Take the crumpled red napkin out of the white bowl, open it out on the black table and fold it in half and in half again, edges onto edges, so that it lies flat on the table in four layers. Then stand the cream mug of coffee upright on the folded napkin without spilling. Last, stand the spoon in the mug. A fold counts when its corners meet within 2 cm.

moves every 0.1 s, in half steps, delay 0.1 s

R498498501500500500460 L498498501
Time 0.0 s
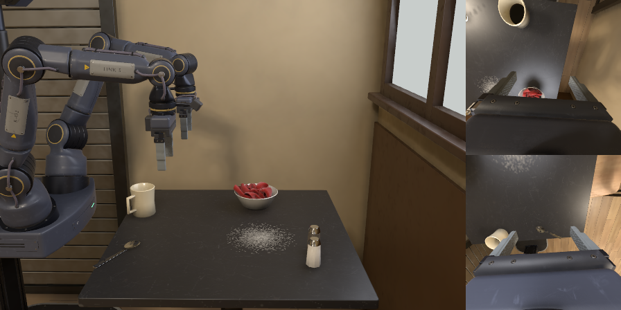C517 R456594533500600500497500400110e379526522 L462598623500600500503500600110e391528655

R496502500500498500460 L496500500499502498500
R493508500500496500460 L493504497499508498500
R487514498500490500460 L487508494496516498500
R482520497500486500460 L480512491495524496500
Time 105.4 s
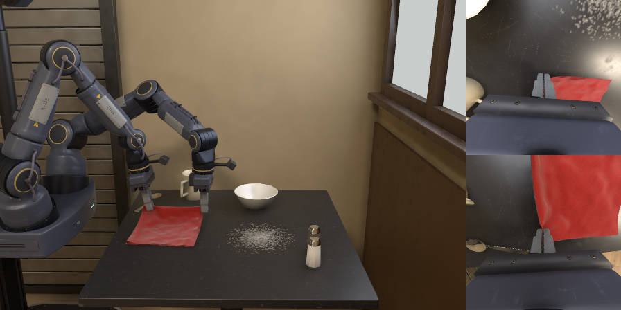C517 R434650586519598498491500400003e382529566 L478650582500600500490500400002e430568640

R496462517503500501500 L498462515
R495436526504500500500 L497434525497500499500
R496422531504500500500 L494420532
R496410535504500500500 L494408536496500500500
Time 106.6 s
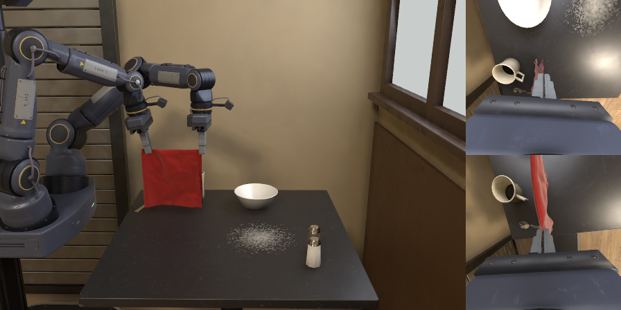C517 R433607603519598507491509401003e366521552 L476607599500600495491495401002e418550654

hold
hold
hold
hold
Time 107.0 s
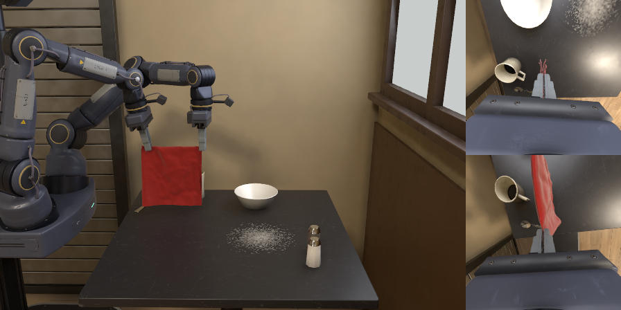C517 R433606604519598507491509401003e366520552 L476605600500600495491495401002e417549655

hold
L497500499
hold
hold
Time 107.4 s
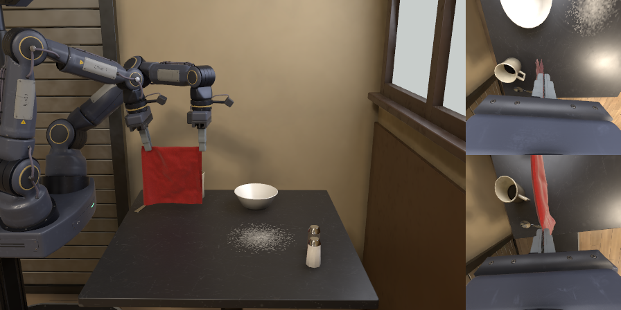C517 R433606604519598507491509401003e366520552 L476606600500600495490495401002e417549655

hold
hold
hold
hold
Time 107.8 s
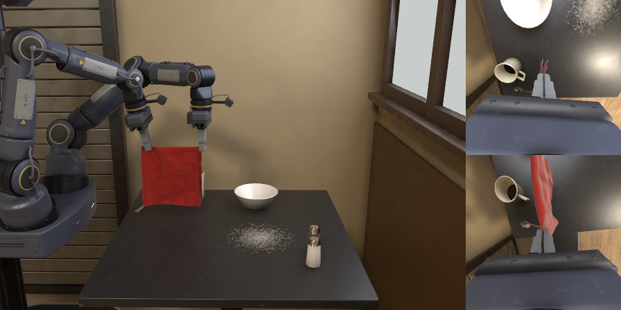C517 R433606604519598507491509401003e366520552 L476606600500600495491495401002e417549655

hold
hold
hold
hold
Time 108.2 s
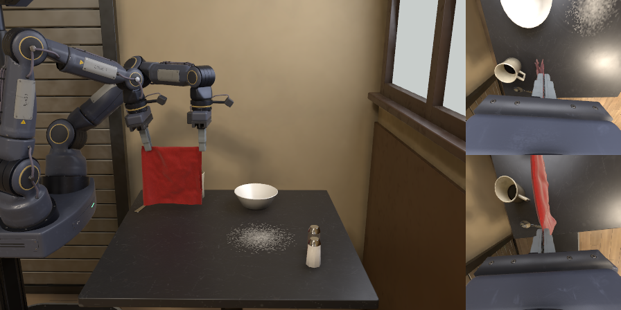C517 R433606604519598507491509401003e366520552 L476606600500600495491495401002e417549655

hold
hold
hold
hold
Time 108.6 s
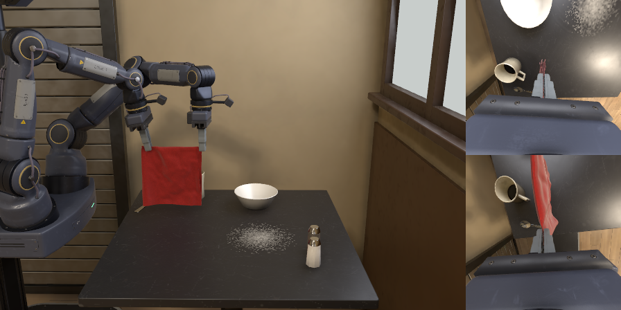C517 R433606604519598507491509401003e366520552 L476606600500600495491495401002e417549655

hold
hold
hold
hold
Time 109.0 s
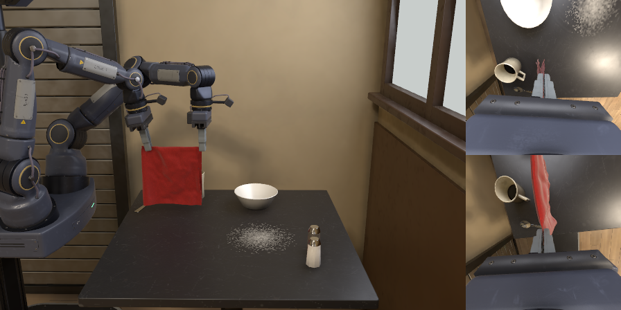C517 R433606604519598507491509401003e366520552 L476606600500600495491495401002e417549655

hold
hold
hold
hold
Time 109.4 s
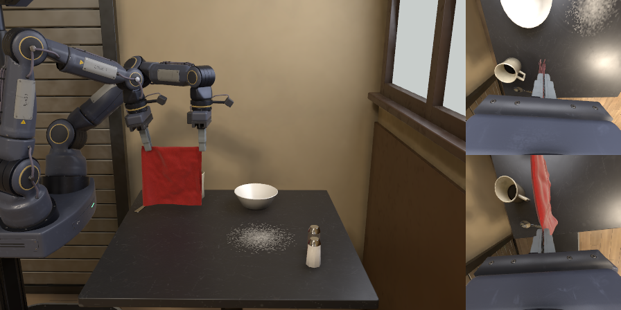C517 R433606604519598507491509401003e366520552 L476606600500600495491495401002e417549655

hold
hold
hold
hold
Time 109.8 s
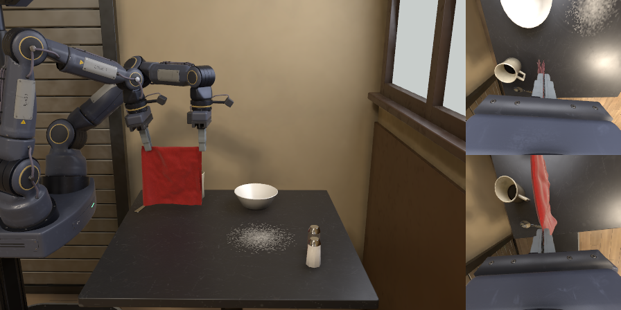C517 R433606604519598507491509401003e366520552 L476606600500600495491495401002e417549655

hold
hold
hold
hold
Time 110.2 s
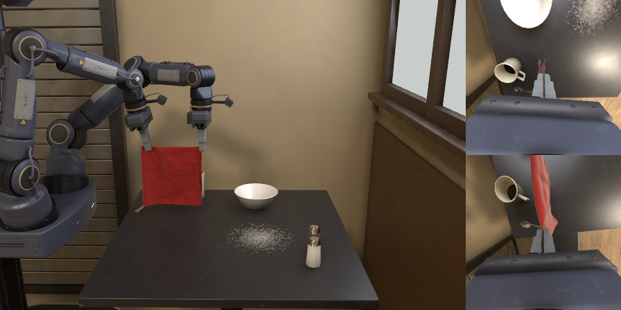C517 R433606604519598507491509401003e366520552 L476606600500600495491495401002e417549655

hold
R498500497 L498500497
R497508483 L496510482
R496520463 L495522461
R494536438 L491536437
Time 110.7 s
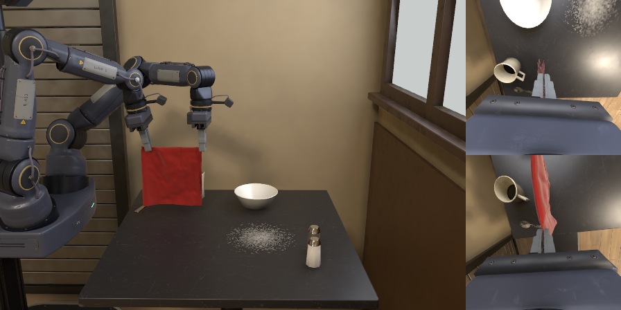C517 R433606603519598507491508401003e366520551 L476606599500600495491495401002e418549654

R491548421 L492546423
R490558412 L490558412
R489564410 L489564410
R489566415 L489566415
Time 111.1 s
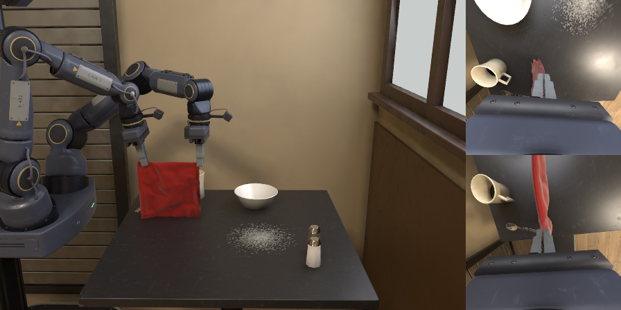C517 R432616588519598507491509401003e365520544 L475616584500600495491495401002e422554644

R490568419 L492568418
R492572418 L490572416
R491572421 L490572419
R489572422 L489572422
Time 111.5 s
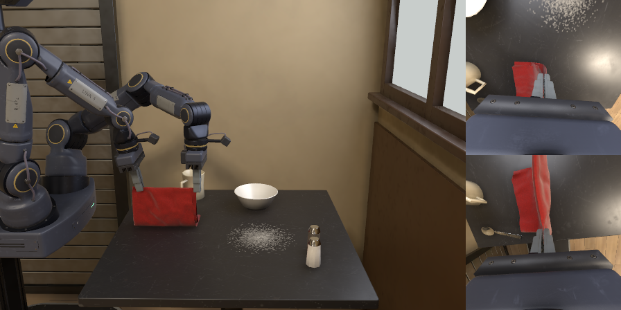C517 R430630571519598507491509401003e368520539 L473630566500600495491495401002e426562631

R490570424 L491572425
R491566428 L492568430
R492558434 L493560436
R493550443 L494548445
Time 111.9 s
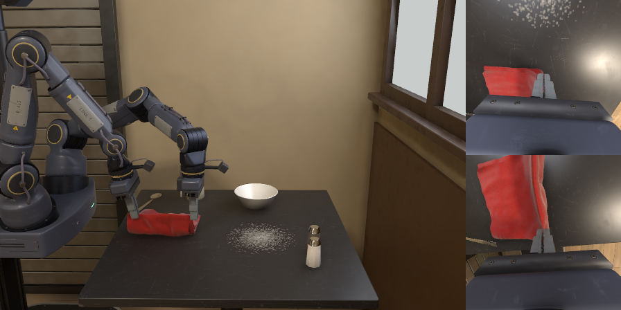C517 R428645555519598507491509401003e376523536 L471645551500600496490495401002e428572617

R493542450 L493542450
R494534459 L494534459
R496526467500500500517 L493526466499500498518
R497514480 L497514480
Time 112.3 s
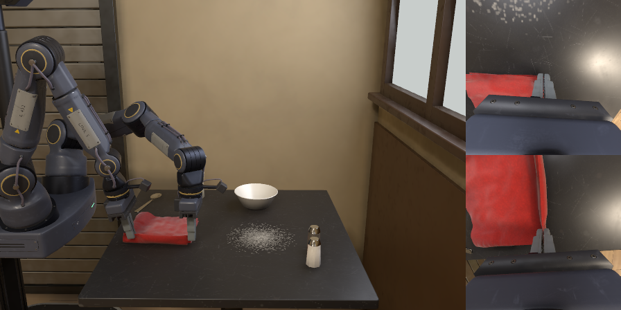C517 R427654544519598507491509401003e383526532 L470655540500600495491495401002e426582606

hold
L499498503498500501500
hold
hold
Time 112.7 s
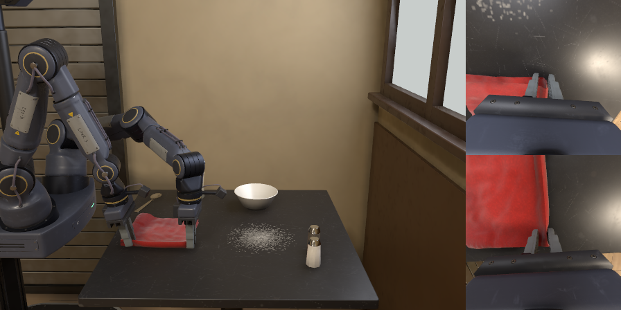C517 R427656541519598507491509401020e385527530 L470657537500600495491495401020e426584603

R499498498 L496498500
R497500483 L485500488
R496500467 L475500475
R494484464 L476488465
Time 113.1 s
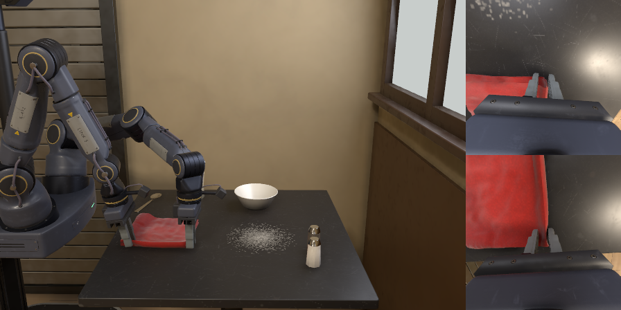C517 R427657540519598507491509401020e385527529 L469657537500600495491495401020e425584603

R496464472 L487470468
R497438483 L495442477
R497422492 L498420489
R498428497 L498420497
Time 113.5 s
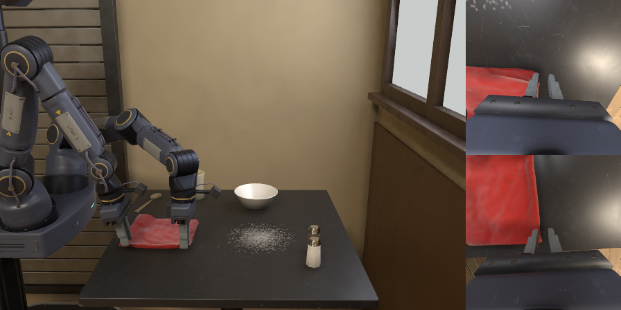C517 R426650534519598507491509401020e376525523 L466652530499600495491495401020e422584597

R498448497 L497440499
R499474498 L499472498
hold
R498498504
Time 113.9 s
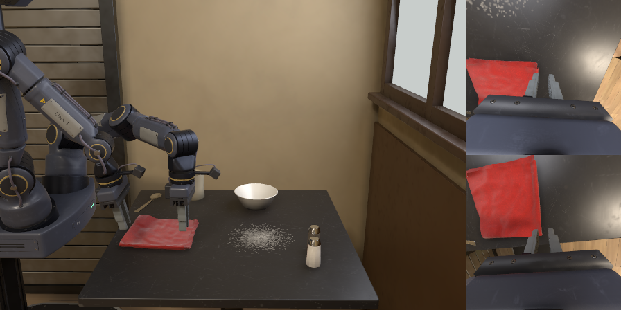C517 R426639533519598507491509401020e364523520 L467639529500600495491495401020e419581595

hold
hold
hold
R499498503 L498498504
L499498506
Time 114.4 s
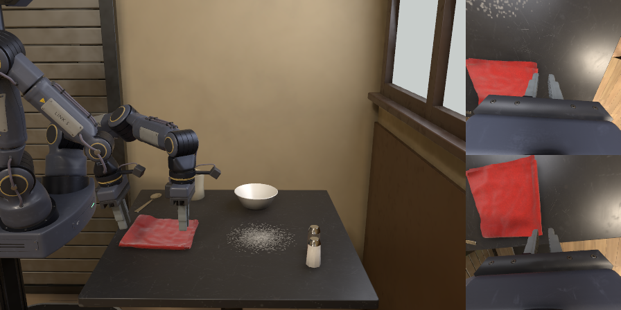C517 R426639533519598507491509401020e364523520 L467639529500600495491495401020e419581594

hold
R498498504 L498498504
hold
hold
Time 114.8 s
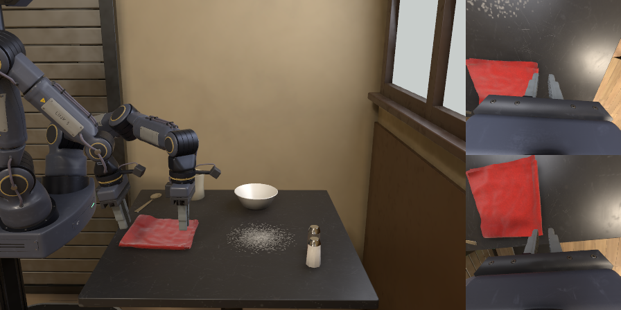C517 R426639533519598507491509401020e364523520 L466639529500600495491495401020e419581595

L497502518500494500480
L497506537502488499500e524476551
L496512566503478501500
L494516581503472501500
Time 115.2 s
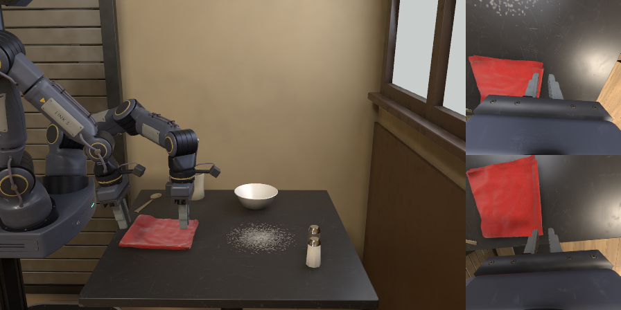C517 R426639533519598507491509401020e364523520 L466640534500600495496495400020e422577600

L495518598503468501500
L493520603503466501500
L492522604504466502500
L493522603504466502500
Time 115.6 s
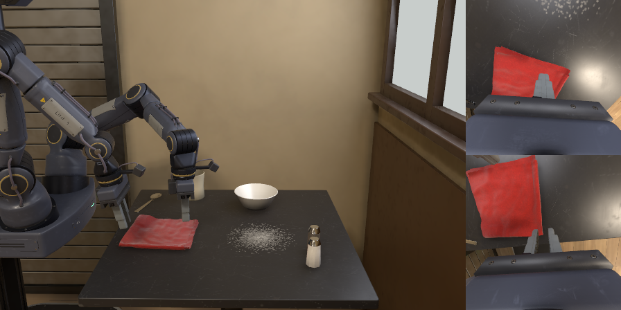C517 R426639533519598507491509401020e364523520 L465645553501600497519497402000e426568619

L494522596504468502500
L494524586503472501500
L495528564503480501500
L497534549
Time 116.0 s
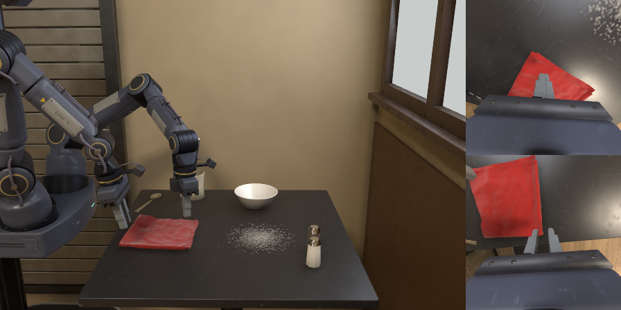C517 R426639533519598507491509401020e364523520 L465650572500600500540499408000e427562633

L497536530
L501532521500500500500
L507520515
L515508512
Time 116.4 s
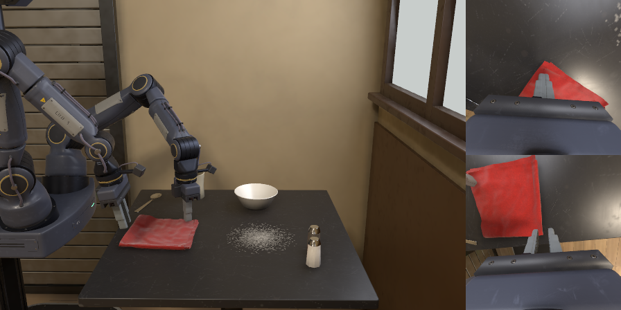C517 R426639533519598507491509401020e364523520 L465657578500600500542500409000e428563637

L518498510
L518498510
L517498508
L517500508
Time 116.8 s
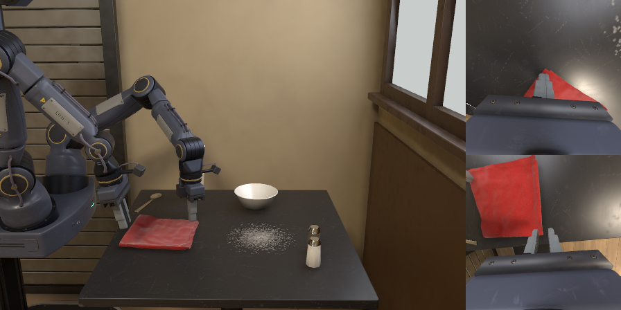C517 R426639533519598507491509401020e364523520 L468657580500600500542500409000e428564638

L509502506
L505504504
hold
hold
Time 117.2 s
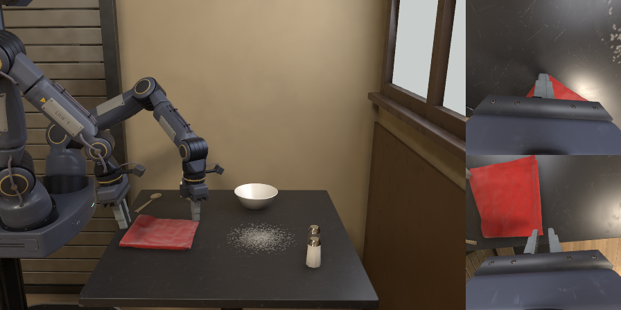C517 R426639533519598507491509401020e364523520 L471658581500600500542500409000e429566638

hold
hold
L498500501
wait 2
L498496501
L499478506500498500500
L500454512500496500500
L496432528500488500500
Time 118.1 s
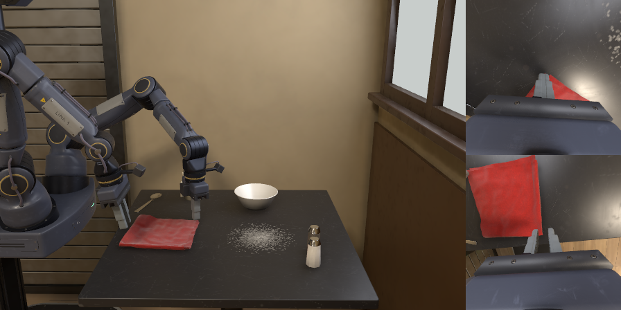C517 R426639533519598507491509401020e364523520 L471655581500600500543500410000e429565639

L491422543500482500500
L490432541500482500500
L490450530500486500500
L493476516500492500500
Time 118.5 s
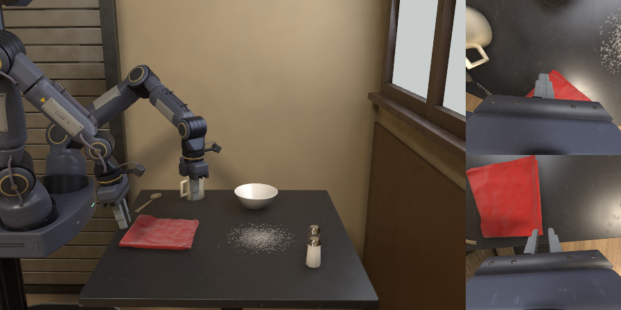C517 R426639533519598507491509401020e364523520 L469642589500600500553500415000e424556645

hold
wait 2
L498498501
L498498501500498500516
L499500498500494500500
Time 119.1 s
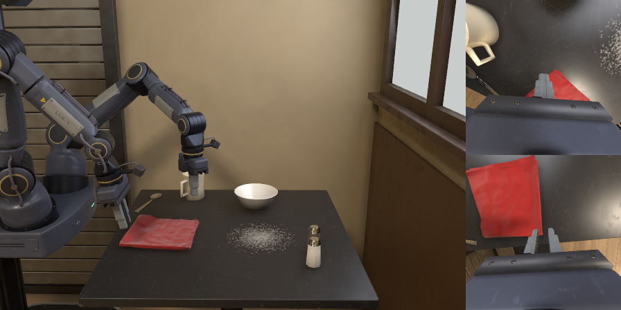C517 R426639533519598507491509401020e364523520 L469640590500600500555500416000e422554647

L500502496500486500500
L500508493500476500500e506508494
L499510491500468500500
L498512489500464500500
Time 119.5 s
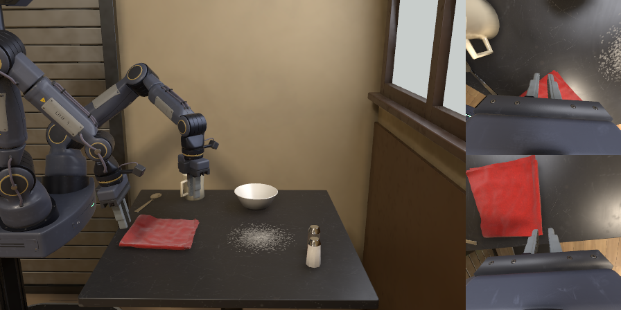C517 R426639533519598507491509401020e364522520 L469641589500600500565500424016e423555646

L499512487500462500500
L498512485499460498500
L499512487499460498500
L497512488500460500500
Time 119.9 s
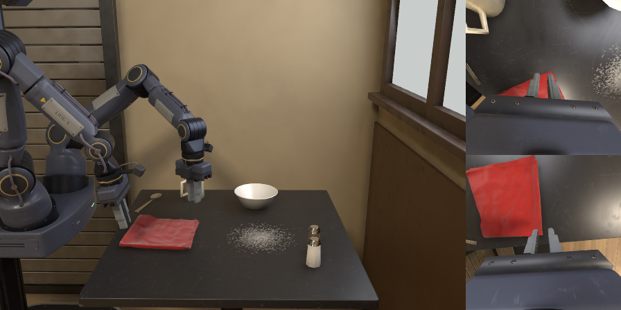C517 R426639533519598507491509401020e364522520 L469644586500600500583500444016e423555642

L499514487500460500500
L499514487500460500500
L498512489500460500500
L498512489500462500500
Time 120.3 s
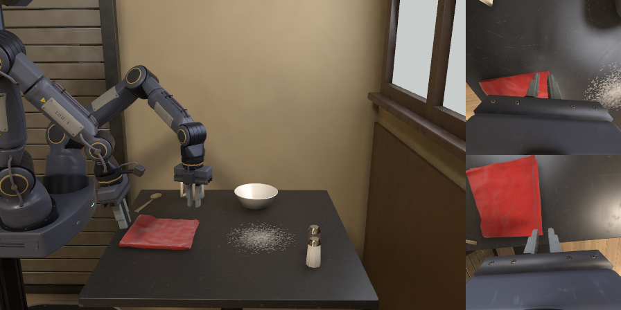C517 R426639533519598507491509401020e364522520 L469647583500600500595500470016e423556638

L499514491500464500500
L498522489500474500500
L498530489500484500500
L498538489
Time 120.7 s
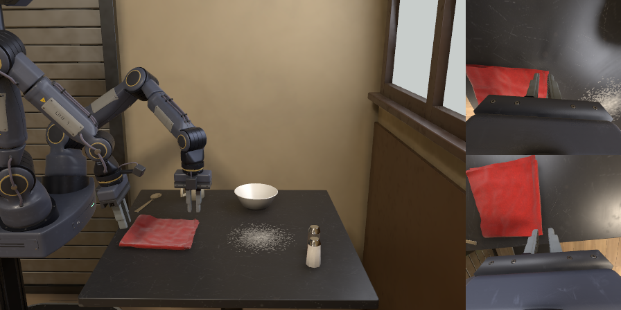C517 R426639533519598507491509401020e364522520 L469651581500600500600500492016e424557635

L499536491
L498524497
hold
hold
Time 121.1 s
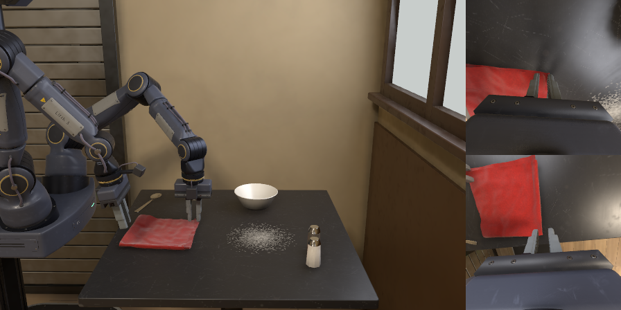C517 R426639533519598507491509401020e364522520 L469657579500600500600500493016e426560632

L498498501500500500484
hold
hold
hold
hold
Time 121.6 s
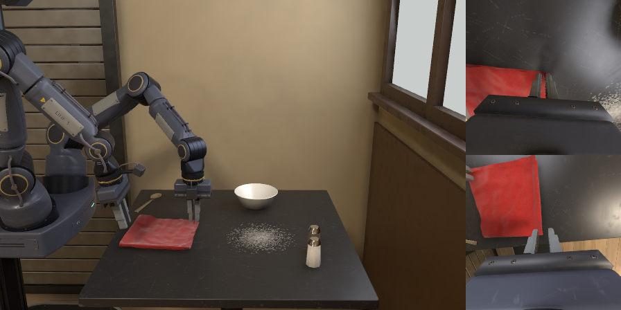C517 R426639533519598507491509401020e364522520 L469657579500600500600500493002e426560632

hold
hold
L501488502
L504480500
L504476500
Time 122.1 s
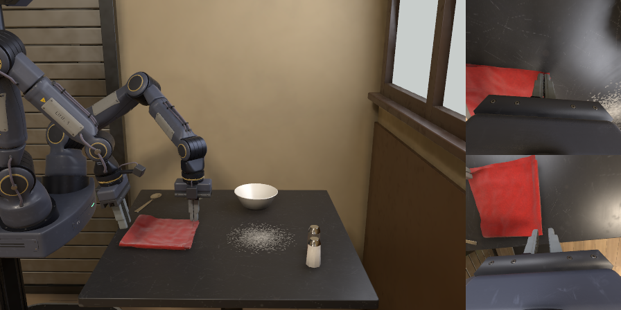C517 R426639533519598507491509401020e364522520 L470656579500600500600500493001e425560632

L504482500
L509494499
L512510497
L508520497
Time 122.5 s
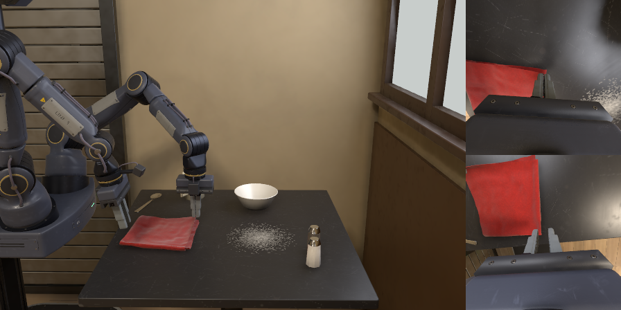C517 R426639533519598507491509401020e364522520 L471654579500600500600500493001e425560632

L503518501499500498515
L501510502
hold
hold
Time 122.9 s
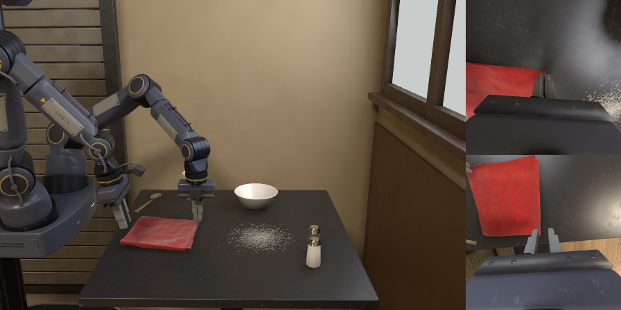C517 R426639533519598507491509401020e364522520 L472657578500600500600500493002e426562631

hold
hold
L497496499
L497480502
L497462507
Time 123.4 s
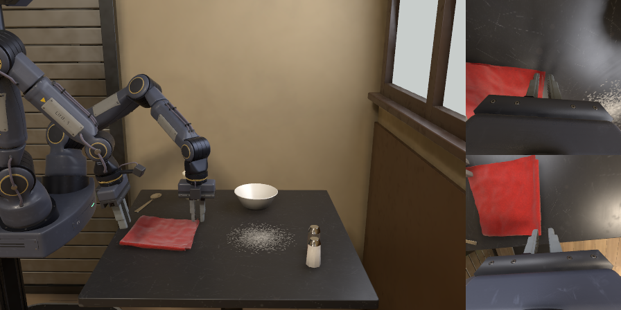C517 R426639533519598507491509401020e364522520 L472657578500600500600500493016e426562631

L497444525496504500500
L495438545491506501500
L495436564489508502500
L492436571488510503500
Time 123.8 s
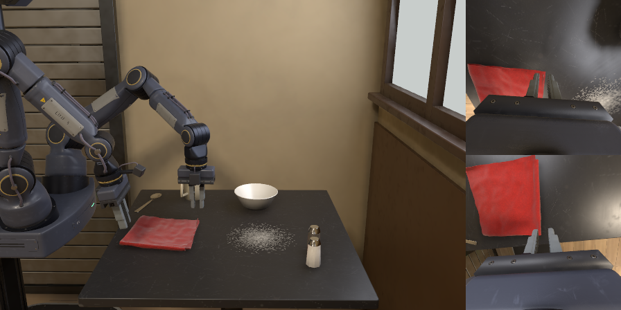C517 R426639533519598507491509401020e364522520 L472646584500600496600500491016e424556637

L493442568488510503500
L493450561489508502500
L495462545493506500500
L495474529496504500500
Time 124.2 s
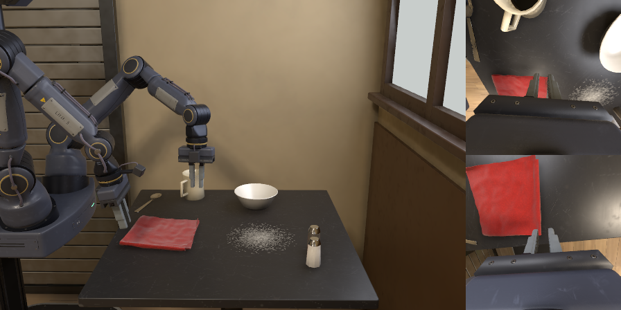C517 R426639533519598507491509401020e364522520 L471635598498599488599500484016e418549652

L498486515
hold
hold
hold
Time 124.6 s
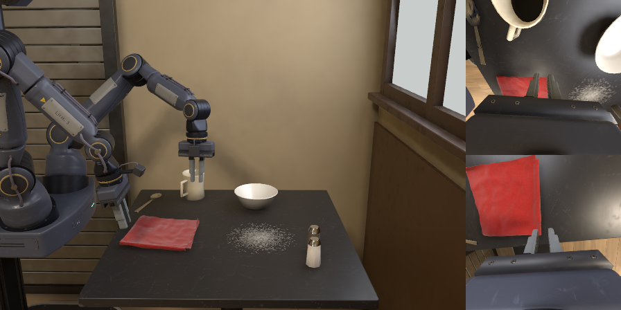C517 R426639533519598507491509401020e364522520 L471632600498599487599500483016e416547656

R499498498 L497498502500496500540
R498496497 L497496507499490498540
R497494495 L497492511498480497540
R497494495 L500490514498472497540
R499494494 L498490515498466497540
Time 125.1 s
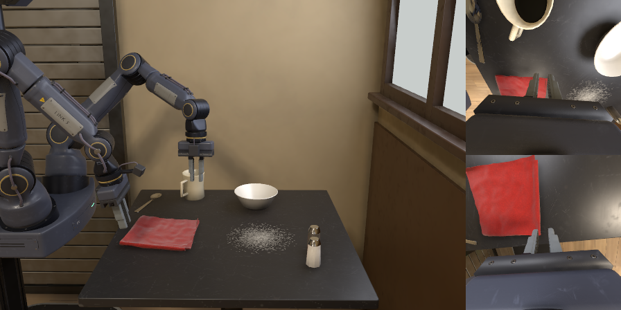C517 R426638533519598507491509401020e363522520 L471632601500599486599499490025e414546657

R497494492497498499500 L499490517500462496540
R497492492 L498488520500460496540e479484508
R497492492 L500488519500460496540
R498490489 L498490520500460496528
